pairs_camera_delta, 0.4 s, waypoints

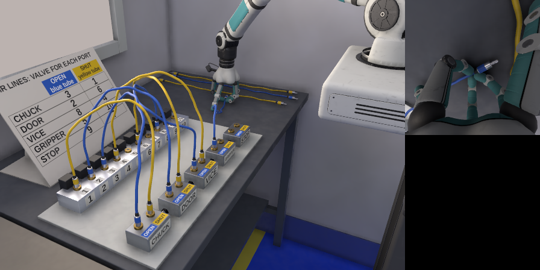R 95 -137 1480, 0 88 48, 99 7 -14, 5, tips 0 -9 134, 113 -37 129, 6 9 134, -7 8 134, -113 -36 129. Base. Camera 1442, -1 -88 -47

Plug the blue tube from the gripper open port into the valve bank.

position x=+0 y=+4 z=+1 rotation rx=-0.1 ry=+0.1 rz=+0.0 grip=-5 thumb thumb_x=+0 thumb_y=+11 thumb_z=-9 index index_x=-6 index_y=+2 index_z=+5 middle middle_x=-6 middle_y=-8 middle_z=-8 ring ring_x=+7 ring_y=-8 ring_z=-8 little little_x=+6 little_y=+2 little_z=+5 | base forward=+0 left=+0 turn_left=+0.0
